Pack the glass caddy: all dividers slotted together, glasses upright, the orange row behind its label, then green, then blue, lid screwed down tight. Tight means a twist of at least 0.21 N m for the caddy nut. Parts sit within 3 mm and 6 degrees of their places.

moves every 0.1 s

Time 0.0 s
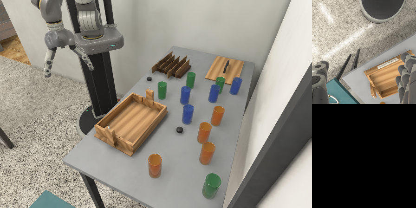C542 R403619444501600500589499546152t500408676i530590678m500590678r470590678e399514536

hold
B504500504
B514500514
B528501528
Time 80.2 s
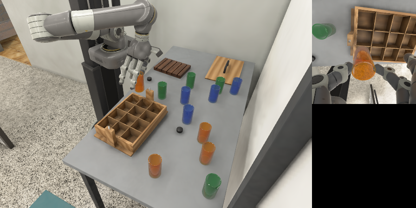C542 R476634453486599499451492413044t500465675i530595676m500532677r470594677e388578448

R475534506501505501500
R487529503t500523493m500466487
R496521500
R500510499
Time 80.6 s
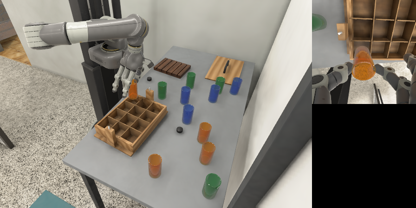C542 R469647455485599500448493415044t500464675i530595676m500532677r470594677e381586450

R500502499500501500500
R500499500
hold
R501502500
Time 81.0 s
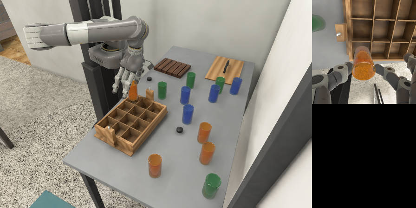C542 R470648454485599501447493416044t500464675i530595676m500532677r470594677e381586449

R501512500
R501523500e501515496
R500528500e500519496
R500526500
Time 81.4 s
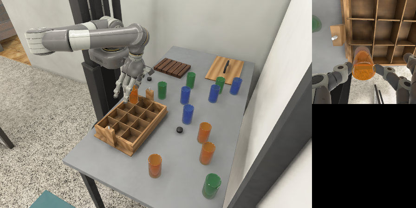C542 R470657454485599501447493416044t500464675i530595676m500532677r470594677e381591448

R499519501
R499513501
R500506501
hold
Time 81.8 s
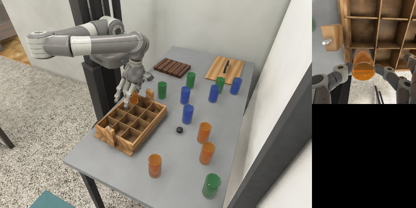C542 R469663455485599501447493416044t500465675i530595676m500532677r470594677e381594448

hold
Rt500518495m500474492
Rt500506499m500491498
Rt500499500m500501500
Rt500498500m500502500
Rt500497500m500502500
Rt500496500m500503500
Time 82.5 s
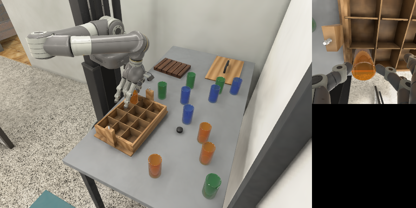C542 R470663455485599500447493416050t500462675i530595676m500535678r470594677e381594448

Rt500490500i500514493m500509500r500515492
Rt500493500i500517491r500520489
R500498500i500517490r500523485
R503488499i500516489r500516489
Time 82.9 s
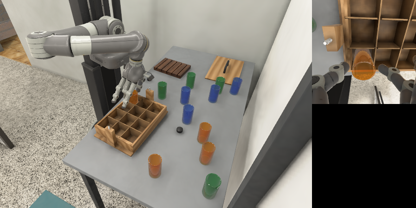C542 R470662455485599501447493416065t500455675i530612666m500543678r470616664e381594448

R508476496500501500500i500513490r500511492
R519468488499504500500i500509493r500506495e517484491
R529465480499506499500e527483487
R535468476499507499500i500502498r500502498e533484485
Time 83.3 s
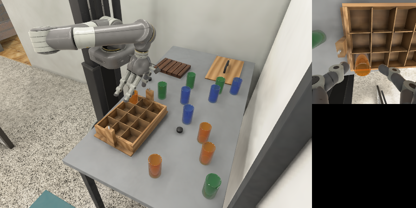C542 R479648448487599500442492419065t500455675i530624658m500543678r470622660e388587444

R538472476499507499500r500503497e535485485
R540474475499507499500e536483487
R542474472499507498500i500501499r500504496e538483489
R542477472499507498500e538487490
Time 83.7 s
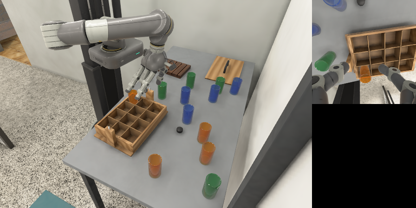C542 R497636437488599501433493426065t500455675i530624657m500543678r470622660e405580439

R541482473498507498500e539491491
R543489472498507498500e540494492
R545494471498507499500e543496493
R544501470498507499500e543500494
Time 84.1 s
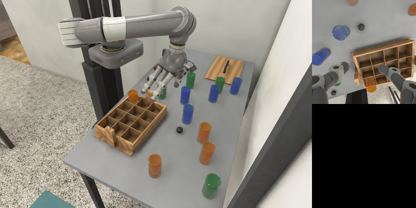C542 R517631424489599501425492434065t500455675i530624657m500543678r470622659e424576435

R543507470497507498500e541505495
R541513468497507498500e541511495
R541518468498507498500
R540525470498507498500
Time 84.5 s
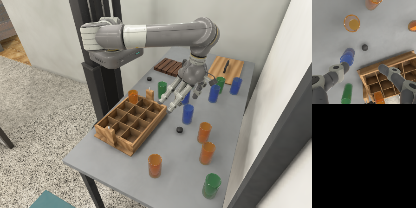C542 R533636412491600500419492442065t500455675i530624657m500543678r470622659e443580433

R538530472497507498500
R536534473497507498500e538525500
R534534475497506499500e537526503
R526529481497505499500e530521503
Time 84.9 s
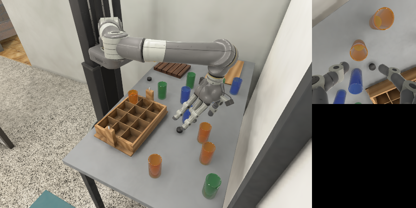C542 R550651400492600498413492452065t500455675i530624657m500543678r470622659e461589434

R517521488498504499500
R508511494
R502505498
hold
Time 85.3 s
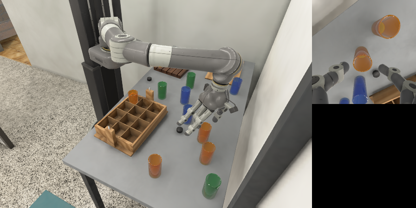C542 R554655397492600497412492454065t500455675i530624657m500543678r470622659e467592435

hold
R500510501
R501519502
R500521502
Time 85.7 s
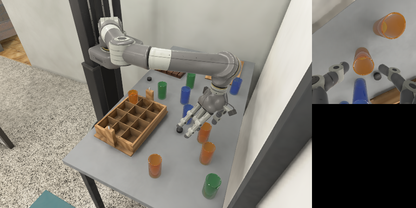C542 R554661398492600497412492454065t500455675i530624657m500543678r470622659e466595435

R498516501t500504500m500496500r500503497
R498510501t500512500m500488500
R500505501
Rt500503500m500499500
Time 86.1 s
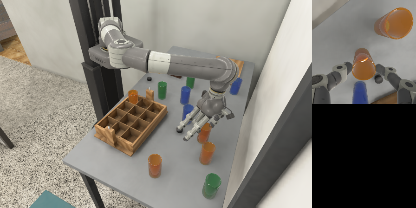C542 R554665398493600497412492454048t500463676i530624657m500535678r470621660e465597434

R500501500t500504499i500498502m500493498r500502498
Rt500513497i500493506m500478494r500499501
Rt500523493m500465488r500496504
Rt500524493i500492506m500466488r500493505
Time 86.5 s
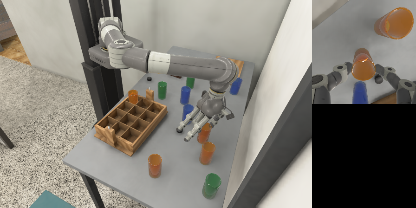C542 R553665398493600497412492454045t500464675i530618662m500532677r470617663e465598434

Rt500526492i500492506m500465487r500492506
R499498501i500492506r500492506
R495488503i500492505m500464487r500492505e491497499
R488477506499501500500i500492505
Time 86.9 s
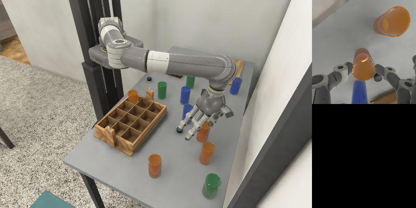C542 R553663399493600497412492454045t500464675i530610668m500532677r470609670e464597434

R475472512500502500500i500492505r500497502
R464471517500503500500i500492505r500495503
R458473519500504500500i500493504m500464486e453485495
R456476520501503500500r500498501e453488497
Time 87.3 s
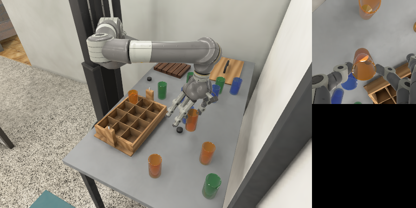C542 R536650406493600496409492459044t500465675i530600675m500532677r470602674e447590431

R454480520502503501500r500498501e454492499
R452483520501504501500
R453486520501504501500
R454487521501503501500i500498500r500498501
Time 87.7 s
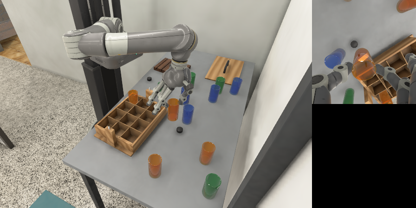C542 R516643415493600496407492463044t500465675i530598675m500532677r470601674e426586432

R453488521501503501500e455496509
R451489521501503501500i500498501
R452490521502503501500
R453489521502503501500e456498516
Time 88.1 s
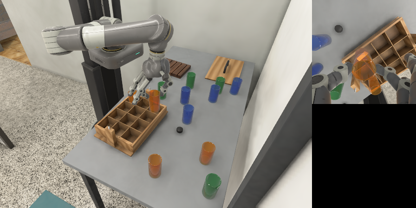C542 R497638423493600497406492467044t500465675i530596676m500532677r470600675e405585437

R454488522501503501500
R454488522501504501500
R455489523501504501500
R456491523501503500500e461501526
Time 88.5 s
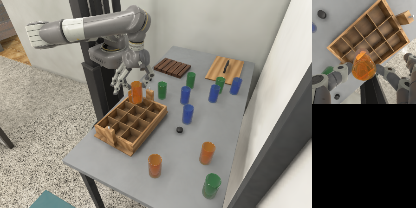C542 R475633434493600497404492473044t500465675i530596676m500532677r470600675e385583447

R459499521501503500500
R465509517501503501500
R477522511501503501500
R488531506501503501500
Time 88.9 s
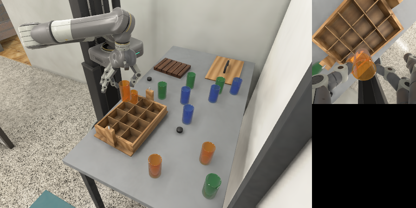C542 R462640441493600498403493477044t500465675i530596676m500532677r470600675e371588457

R495529503501502501500e493520501
R498521501e497516499
R500511501
hold
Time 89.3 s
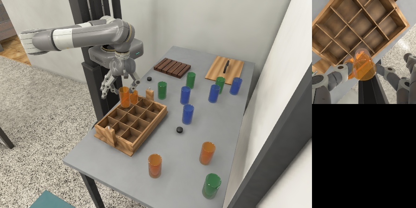C542 R461648441492600499403492478044t500465675i530596676m500532677r470600675e369595457

hold
hold
R499513500
R498527500
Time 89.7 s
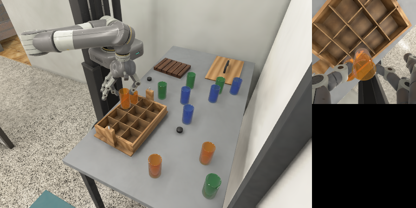C542 R460652441492600499403492478044t500465675i530596676m500532677r470600675e369596457

R498529500
R499524501
R500519500e498516500
R500514500e499512500
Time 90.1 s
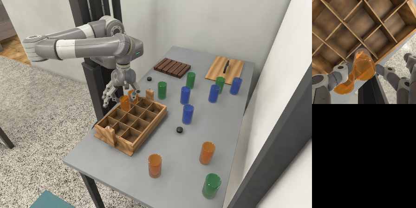C542 R460662441492600499403492478044t500465675i530596676m500532677r470600675e368603457

R500507500
hold
hold
Rt500513497m500481495
R501500500t500501500m500499500
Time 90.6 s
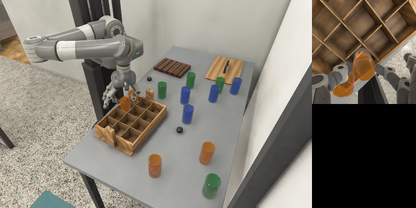C542 R460663441492600499403492478045t500465675i530596676m500533677r470600675e368604457

Rt500498500m500501500
Rt500497500m500502500
Rt500496500m500502500
Rt500492500i500508496m500507500r500507496
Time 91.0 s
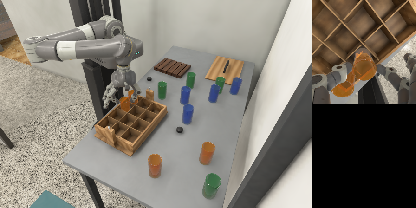C542 R460663441492600499403492478052t500461675i530596676m500537678r470600675e368604457

Ri500517490m500508500r500514491
Ri500517490m500506500r500515490
Ri500516489r500514490
R502492499i500513490r500512491
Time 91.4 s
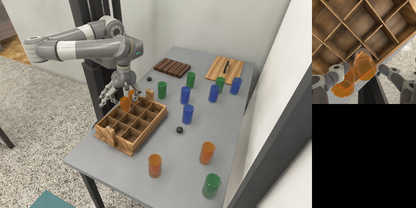C542 R460663441492600499403492478064t500455675i530616664m500543678r470617663e368604457

R505480497i500510492r500509493
R512473490
R522471480499499500500i500503497r500502498
R531472475499498499500e530482478
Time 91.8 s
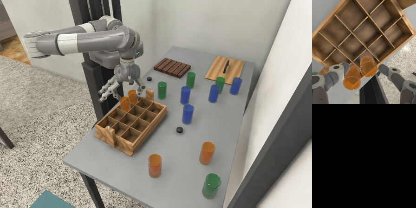C542 R468651435492600497403492477065t500455675i530624658m500543678r470623658e374596453

R537474474498498499500i500501499e536484476
R540479474r500503497e539485476
R541485473498498500500e540487478
R541490470498498499500e540490481
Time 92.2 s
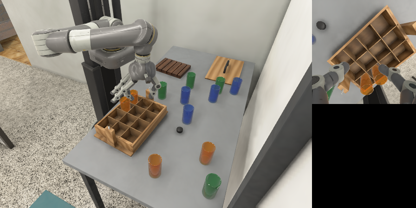C542 R485642423493600495404492475065t500455675i530625657m500543678r470622659e391589442

R541494466498498499500e540492483
R541498465498498499500e541496484
R542503466498499499500e541499486
R542505467497499499500e541501488
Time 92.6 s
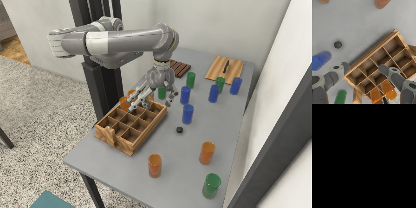C542 R504642408493600494404492473065t500455675i530625657m500543678r470622659e410586435

R541504468497498499500e542502490
R541504468497498499500e544502492
R543505468e544503495
R543506468497499499500e545504497
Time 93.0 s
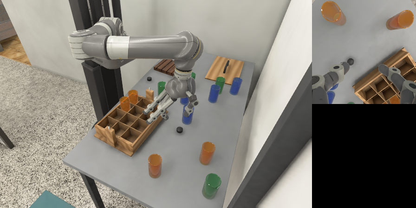C542 R523643394494599492405492471065t500455675i530625657m500543678r470622659e431587432

R541507469497498498500e544504499
R540509470497498498500e545507501
R540511469497498499500e549510504
R540516470497498499500e553513506
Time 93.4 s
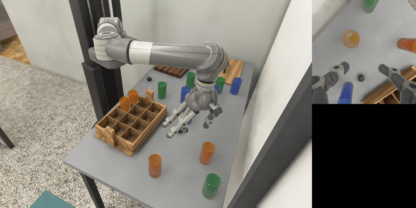C542 R539646382495599490405492469065t500455675i530625657m500543678r470622659e453589432

R537521470e553516510
R529521475497499499500
R518518483
R509512491
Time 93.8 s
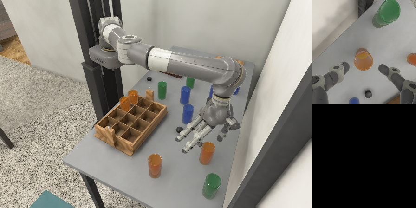C542 R552655372496599488406492467065t500455675i530625657m500543678r470622659e474594437

hold
R500502498
hold
hold
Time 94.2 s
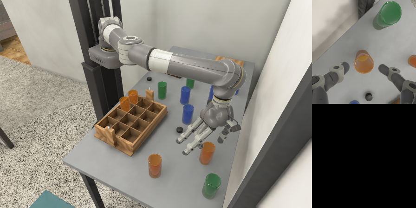C542 R552656371496599486406492467065t500455675i530625657m500543678r470622659e475595438

hold
R499509500
R498517500
R498519500
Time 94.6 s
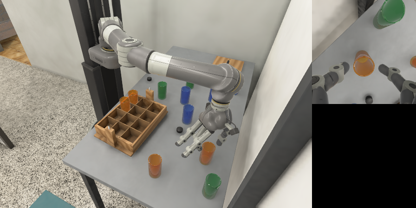C542 R552661371496599486406492467065t500455675i530625657m500543678r470622659e473597437

R499515501t500504500m500496500r500502498
R499509501t500512500m500488500
hold
R499501499t500501500m500499500r500503497
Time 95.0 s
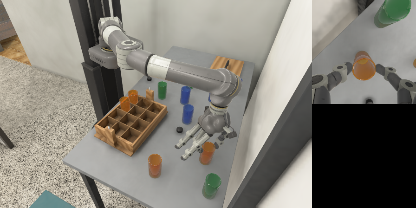C542 R552664371496599486406492467047t500464676i530625657m500534678r470621660e472599436

Rt500507499i500497503m500490498r500502498
Rt500515496i500493506m500476493r500499501
Rt500525493i500493506m500464487r500495504
Rt500524492i500492506m500466486r500493505
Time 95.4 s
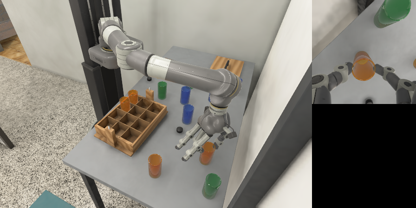C542 R552664371496599486406492467042t500465675i530619662m500531677r470619662e472600436

Rt500525492i500492506m500466487r500492506
R499498501t500523493i500492506m500468488r500492506
R494489503i500492505m500468489r500492505
R486478506t500522494i500492505m500469489r500495503e480491493
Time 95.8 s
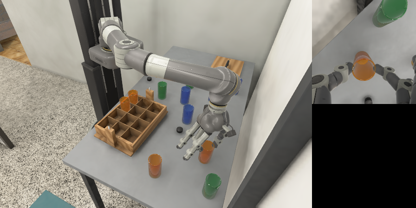C542 R551663372496599486406492467042t500466675i530610669m500531677r470609670e470598436

R475471512t500521494i500492505m500470489
R465471519500501500500t500520494i500492505r500496502
R459474523501502500500i500494503m500471490r500495503
R457478524501502500500t500519494i500497501r500495503e447486495
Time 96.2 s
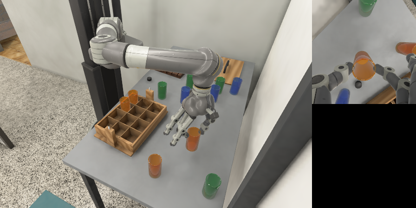C542 R534649380497599485405492469042t500466675i530599675m500531677r470603673e450591431

R456482524i500498501m500472491r500496502e448490498
R455485525501502501500t500519495i500497501e450492501
R454488526
R454491527502501500500r500498501
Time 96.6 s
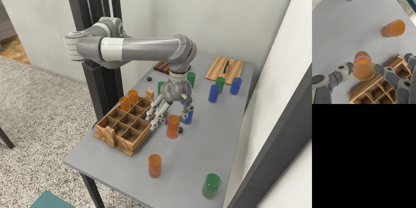C542 R514644391496599485405492471042t500466675i530596676m500531677r470599675e426588432

R455491526502502500500t500518495i500498501m500473491r500498501
R457490526e458495511
R456490526501501501500r500498500e456497514
R454491526501502501500m500474491e456496517
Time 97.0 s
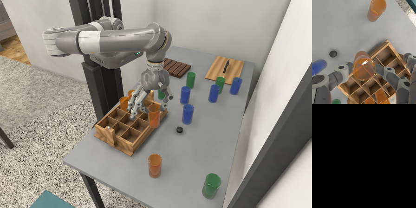C542 R497640401496599485404492473042t500466675i530595677m500531677r470597676e405586437

R454490525r500498501e458495519
R455490524502502501500e459496521
R455490524
R454489525
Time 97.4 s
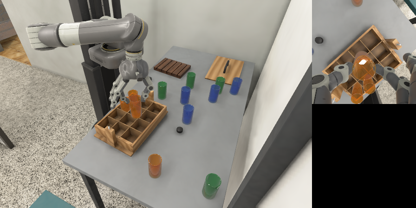C542 R475635413496599486403492475042t500466675i530594677m500531677r470595676e385585447

R454488527501502500500e461496531
R456490527e463500532
R462499523501502501500e467502530
R468510519e472508526
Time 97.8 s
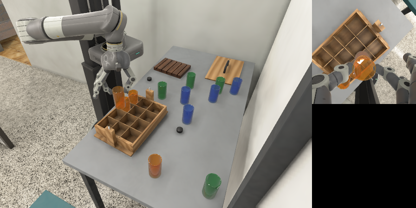C542 R456634424495599486403492478042t500466675i530594677m500531677r470595677e368585461

R478524512501501501500e480516517
R487534506501502500500e487522509
R495531502e495519502
R499521500
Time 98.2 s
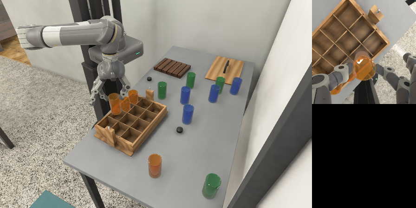C542 R451646426495599487402493480042t500466675i530594677m500531677r470595677e362593466

R501510500
hold
hold
hold
R500513501
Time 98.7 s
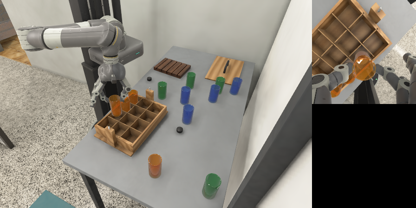C542 R451648426495599487402493480042t500466675i530594677m500531677r470595677e362595466

R501527501
R501528500
R500523499
R499517500e498512501
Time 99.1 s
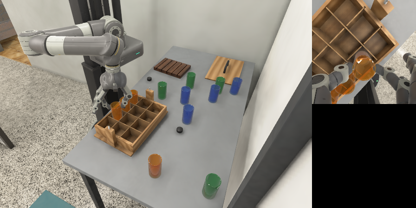C542 R452659426495599487402492480042t500466675i530594677m500531677r470595677e361600465

R499512500e500511500
R499506500
hold
hold
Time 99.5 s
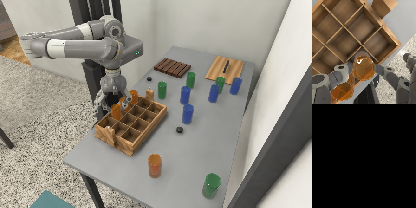C542 R451662426495599487402493480042t500466675i530594677m500531677r470595677e361603466

R500502500t500514496m500480494
Rt500505499m500493499
Rt500499500m500501500
Rt500498500m500502500
Rt500497500m500503500
Rt500496500m500503500
